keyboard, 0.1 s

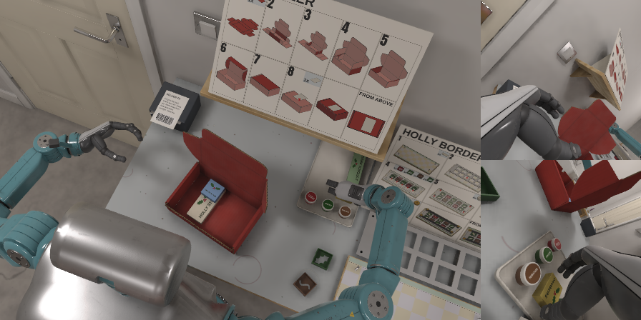R 307 1382 476, 12 94 33, -93 -1 37, 62, tips 15 8 124, 21 86 125, 4 85 125. L -295 1241 558, 87 1 -49, -49 0 -87, 60, tips 15 -10 124, 21 -84 125, 4 -84 125. Base. Camera 2281, 0 92 39, 100 0 0

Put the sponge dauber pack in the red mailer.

-
